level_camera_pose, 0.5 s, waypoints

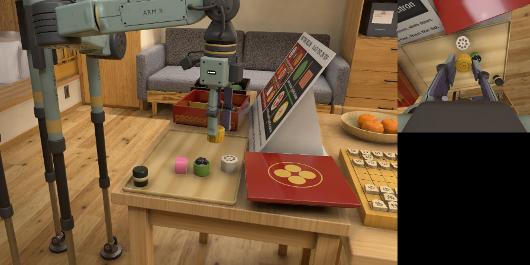R 45 266 722, 0 100 -1, -40 -1 -92, 35. Base. Camera 1133, 1 37 93, 100 -2 0
R511567431500600499460499408035 B500500500

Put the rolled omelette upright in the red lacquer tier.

R500566481500600499426500433034
